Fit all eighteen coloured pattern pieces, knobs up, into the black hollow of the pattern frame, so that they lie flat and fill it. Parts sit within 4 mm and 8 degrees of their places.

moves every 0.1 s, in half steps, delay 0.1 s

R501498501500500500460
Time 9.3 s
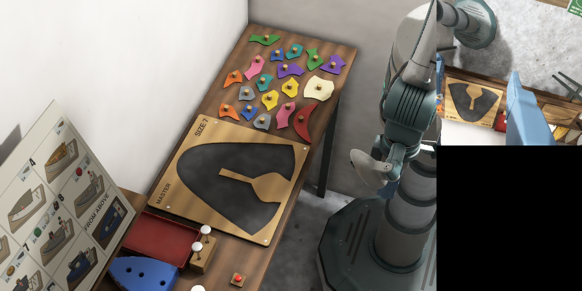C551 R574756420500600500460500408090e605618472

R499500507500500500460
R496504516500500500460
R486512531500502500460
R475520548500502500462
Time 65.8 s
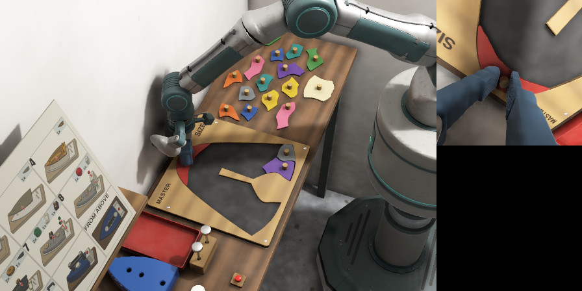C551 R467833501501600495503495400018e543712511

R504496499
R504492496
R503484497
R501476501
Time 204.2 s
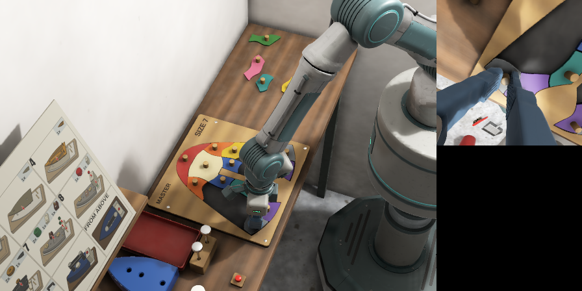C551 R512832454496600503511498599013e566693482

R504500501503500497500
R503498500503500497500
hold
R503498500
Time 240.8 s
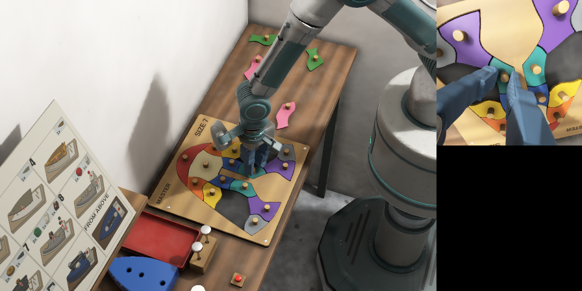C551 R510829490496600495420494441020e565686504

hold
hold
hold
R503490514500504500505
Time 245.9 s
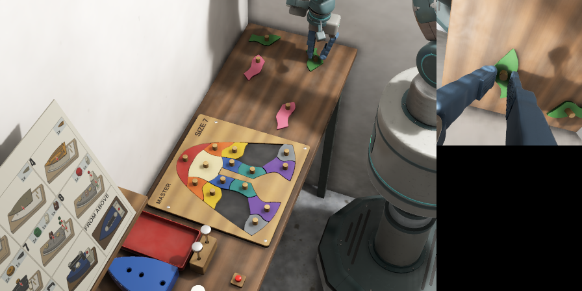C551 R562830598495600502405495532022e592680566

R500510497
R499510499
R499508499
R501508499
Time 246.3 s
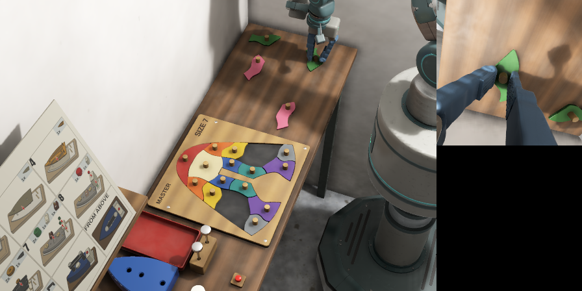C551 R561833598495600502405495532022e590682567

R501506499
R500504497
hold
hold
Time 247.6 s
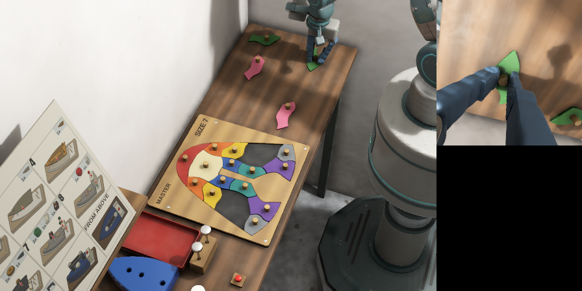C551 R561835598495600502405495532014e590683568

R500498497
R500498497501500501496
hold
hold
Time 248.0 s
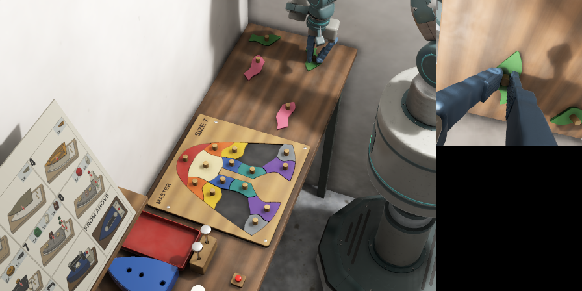C551 R561835598495600502405495532013e590683568

R500494497
R500488497
R501480499
R501474499
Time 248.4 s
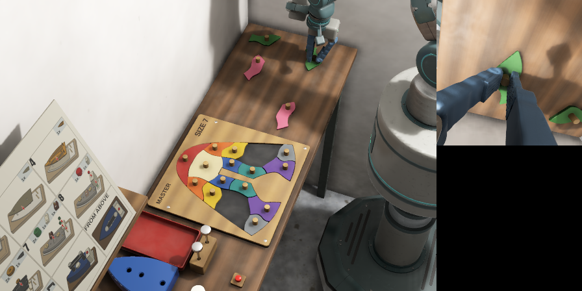C551 R561834598495600502405494532013e590682568

R501468499
R501466499
R499472493500496500500
R493480487500490500500
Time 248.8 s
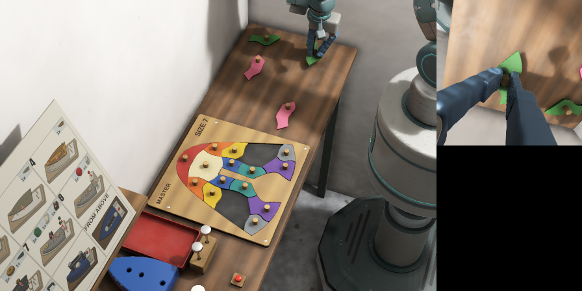C551 R561828598495600502405494532013e593678564

R484488479500482500500
R477494472500476500500
R471498463500470500500
R469500458500466500500
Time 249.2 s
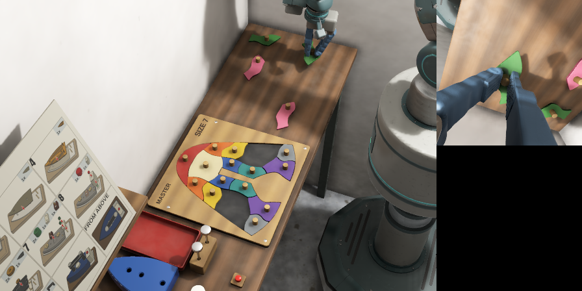C551 R558825594495600502402495520013e593677560

R469500455499462501500
R469500455499462501500
R471500455499464501500
R471500455500464500500
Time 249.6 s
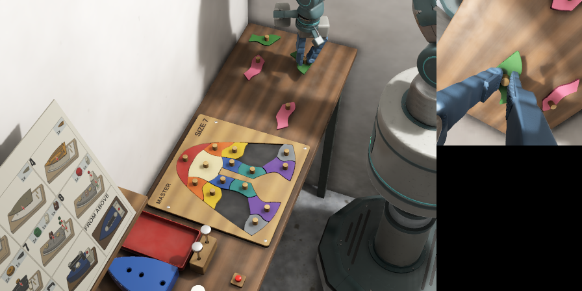C551 R551826585495600500400495492013e588677556

R470498454500464500500
R470498451499462501500
R471498452499462501500
R474498452499464501500
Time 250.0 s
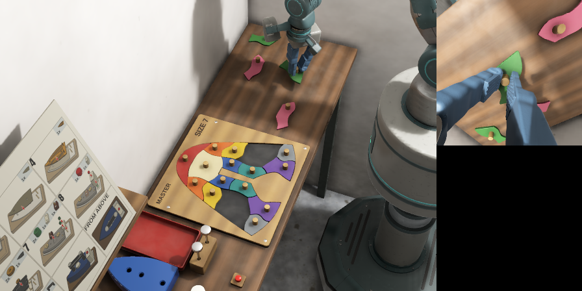C551 R544826575495600499407495465013e584677551

R473496451499464501500
R473494448499464501500
R471494449499464501500
R471496452499462501500
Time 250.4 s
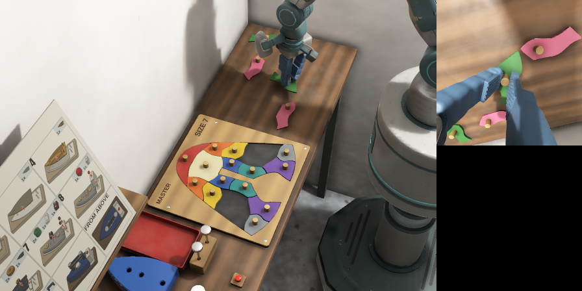C551 R538826565495600497420495440013e581677546

R474498452500462500500
R478500451499464499500
R480498449497464500500
R478498451499464501500
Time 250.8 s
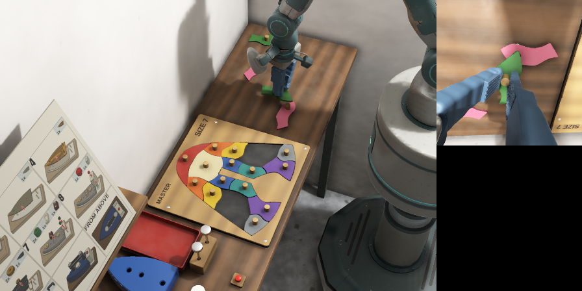C551 R532826554497600496440495420013e577678540

R481498451499464501500
R484498448499462501500
R484498448499462501500
R484498451500464500500
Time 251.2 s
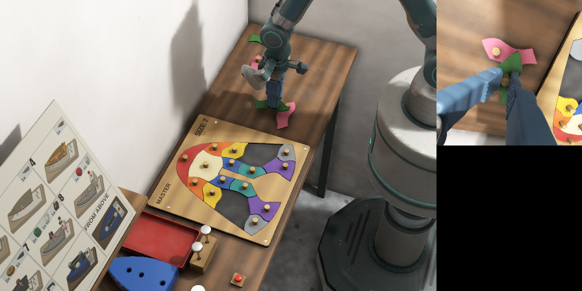C551 R527826543498600495465494406013e575678534

R483494452500464500500
R481492451499464501500
R481492451497464500500
R483494452499462499500
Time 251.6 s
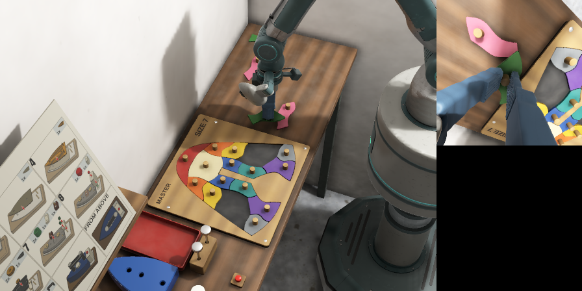C551 R523825532499600495493495400013e573679528

R481496451500462500500
R487498448499464501500
R487498448499464501500
R487500448499464501500
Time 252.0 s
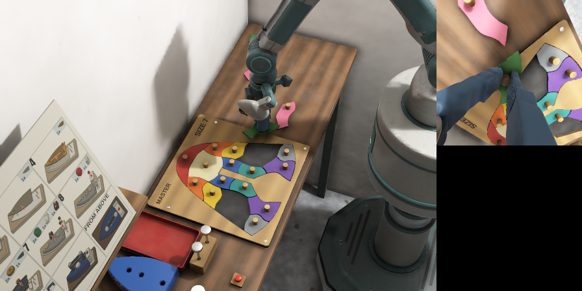C551 R519825521501600495521495402013e570680522

R488500452499468499500
R491498460499472499500
R496500473499480501500
R498504484499488501500
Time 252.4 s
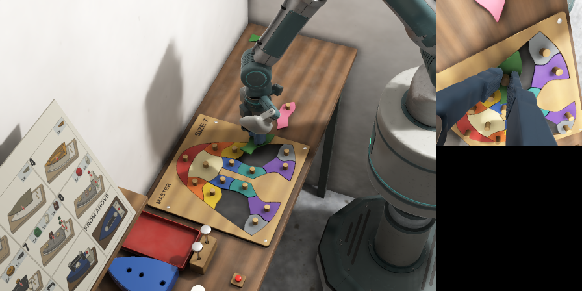C551 R516825510503600495544494411013e568682516

R501508493
R503512497
R503514500
R503512500
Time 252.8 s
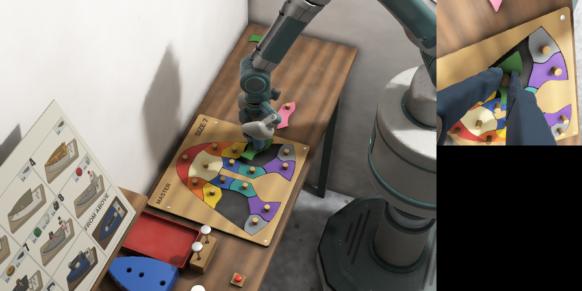C551 R516827508503600495549494413013e566683515

R503508500
R503504500
hold
hold
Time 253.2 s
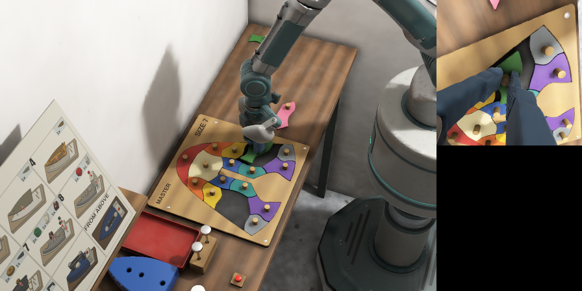C551 R516830508503600495549494413013e565685515

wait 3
R503496503
hold
R503498503
hold
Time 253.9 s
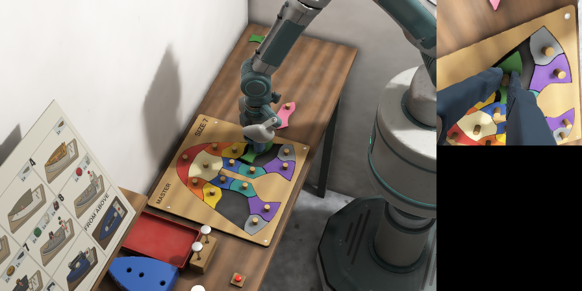C551 R516830508503600495549494413013e565685515

hold
R501496501
R501498501501498501500
hold
R503500503
R503502503
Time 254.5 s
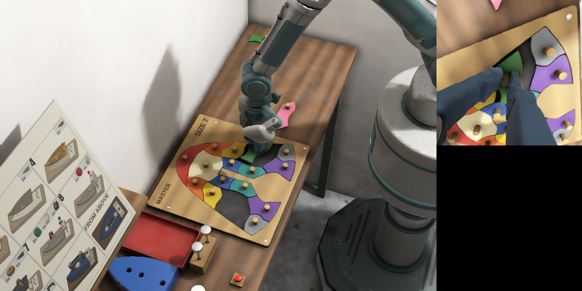C551 R516830508502600495550495414013e565685515

R503506503
R501506501
R503506500
R504504501
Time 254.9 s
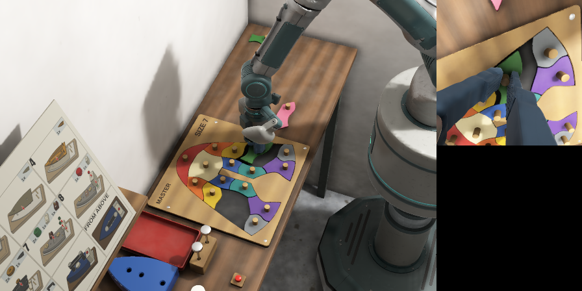C551 R516832509503600495550495413013e564686515

R500502503
R497498503
R494496503
R496498501
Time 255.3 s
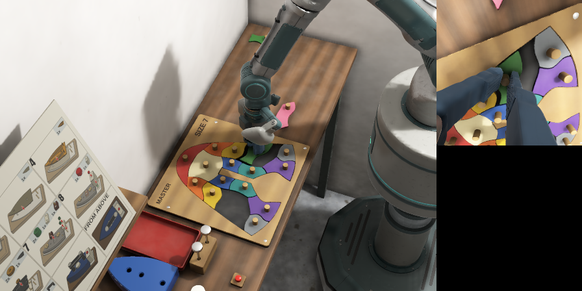C551 R515833509503600495550495413013e563686515

R496498501
R499498501
R500498503
R499500501
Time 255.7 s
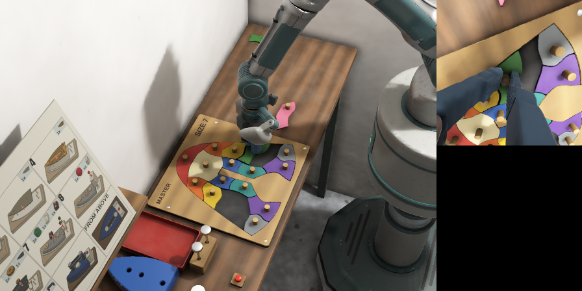C551 R514833509503600495550495413013e562687515

R499498501
R499496501
R500496503
hold
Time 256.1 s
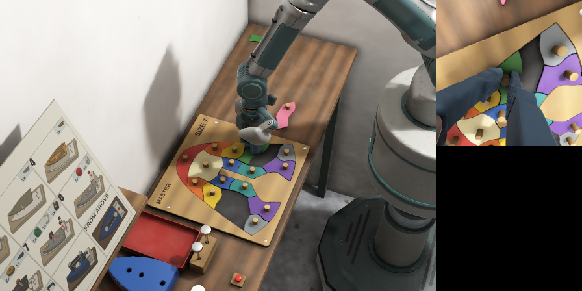C551 R513833509503600495550495413013e562687515

R501498501
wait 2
R501498501
R501498501500500500514
R501498501500500500507
hold
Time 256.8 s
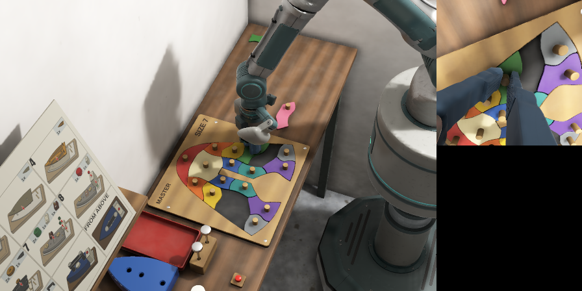C551 R513833509503600495550495413015e562687515

hold
hold
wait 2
R504496499
R506494497
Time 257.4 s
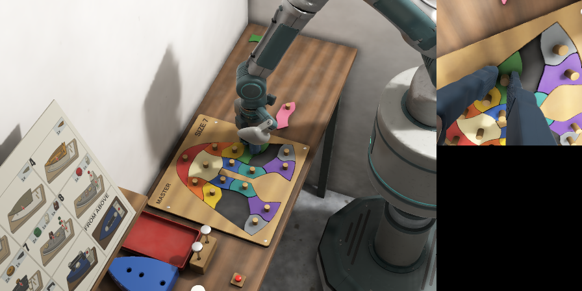C551 R513833509503600495550495413020e562688515

R504486499
R503476500
R503468500
R503468500
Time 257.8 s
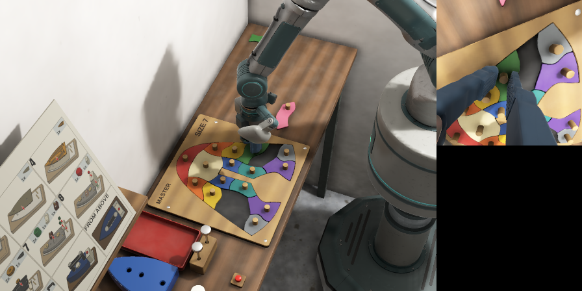C551 R514830509503600495550495413020e564686515

R503478500
hold
hold
R501492513500502500505
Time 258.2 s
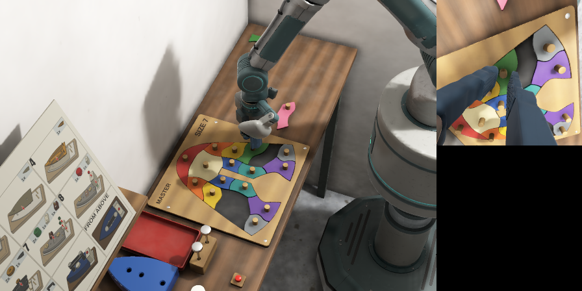C551 R514826509503600495550495414020e566683515

R500486525500506500500
R499488544500510500500
R496494558500514500497
R496498575500518500500
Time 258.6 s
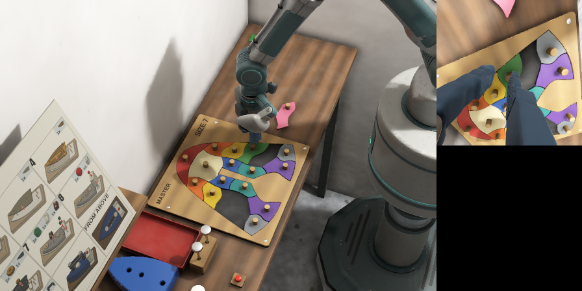C551 R513825514503600495546495411025e567683518

R496498586500522500500
R496496592501522501500
R498494593501522501500
R499494592503522500500
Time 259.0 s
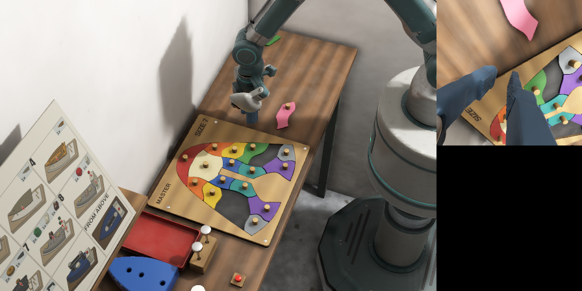C551 R512825532502600494532494405022e567683528

R501496593501522499500
R506500590500522500500
R509502590501522501500
R512502590503522500500
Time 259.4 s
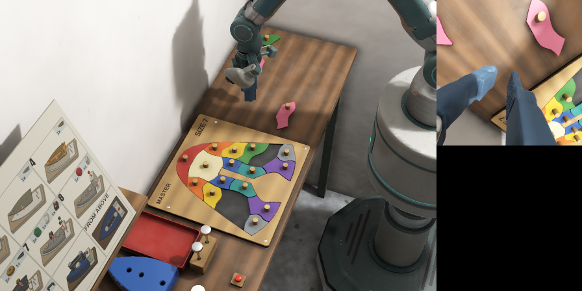C551 R512824552501600494516494401022e568685539

R512502593503522500500
R512500596503522500500
R515498596501524501500
R515496593501524501500
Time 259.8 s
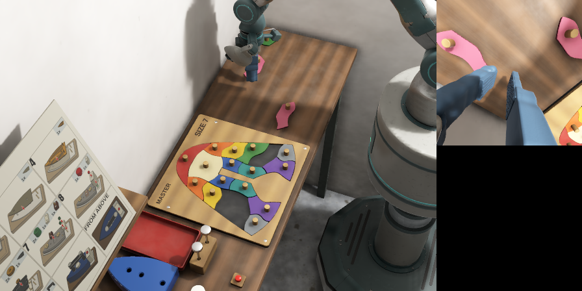C551 R514825573500600494499494400022e569687550

R518496593501522499500
R520500593501522499500
R525502592503522500500
R529498590503522500500
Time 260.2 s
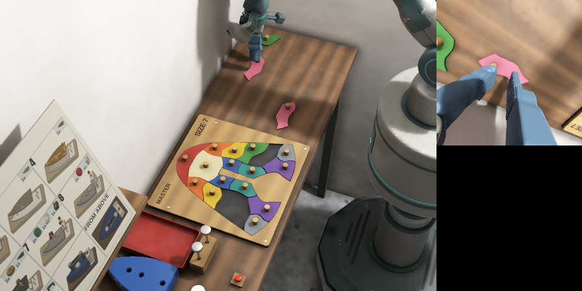C551 R517825594499600494481494402022e572691561

R529494590501520501500
R527496580500518500500
R524500569501516499500
R517502548503512500500
